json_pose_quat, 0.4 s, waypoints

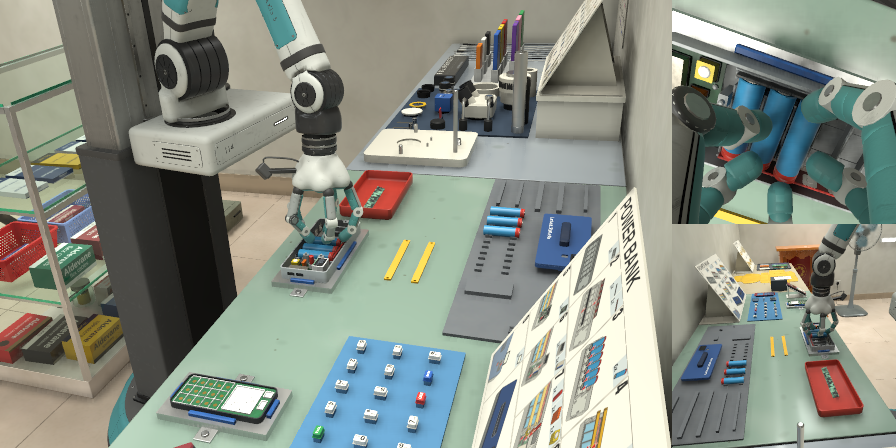R 403 -114 808, 2 -12 -99, 43 90 -10, 41, tips 0 -26 143, 33 -14 146, 13 19 142, -23 27 146, -21 -7 142. Base. Camera 972 -1015 1343, -46 77 -44, 87 48 -7
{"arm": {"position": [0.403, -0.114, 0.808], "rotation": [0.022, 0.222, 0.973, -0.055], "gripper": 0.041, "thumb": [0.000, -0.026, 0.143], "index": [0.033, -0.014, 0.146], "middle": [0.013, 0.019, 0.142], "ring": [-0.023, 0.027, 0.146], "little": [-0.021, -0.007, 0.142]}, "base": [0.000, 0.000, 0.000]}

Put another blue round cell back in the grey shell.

{"arm": {"position": [0.402, -0.113, 0.799], "rotation": [0.022, 0.223, 0.973, -0.055], "gripper": 0.025, "index": [0.022, -0.007, 0.141], "middle": [0.014, 0.019, 0.141], "ring": [-0.013, 0.018, 0.141], "little": [-0.022, -0.008, 0.142]}}
